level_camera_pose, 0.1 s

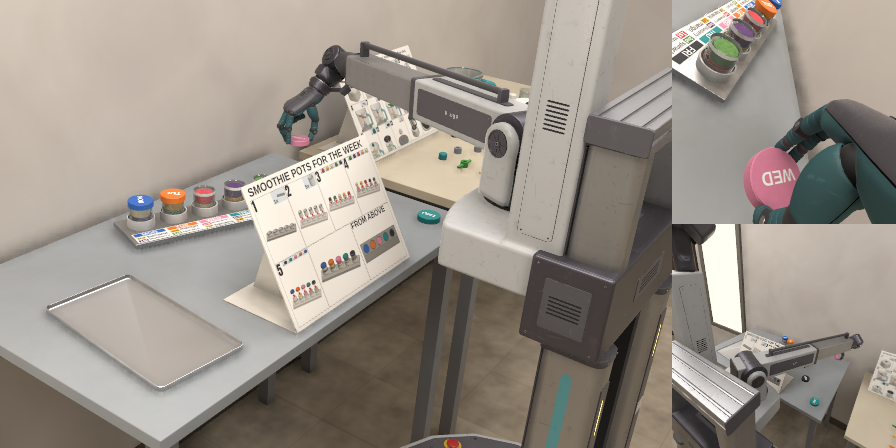R -51 801 2183, -1 100 0, -90 0 -43, 51, tips 15 13 122, 24 80 123, 6 79 123, -8 28 65, -17 31 56. Base. Camera 914, 3 44 90, 100 -6 0
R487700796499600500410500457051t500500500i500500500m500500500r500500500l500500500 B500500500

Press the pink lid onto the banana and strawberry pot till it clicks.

R483695790500600500412500453037t501521495i499488499m500488497r500500499l500500501
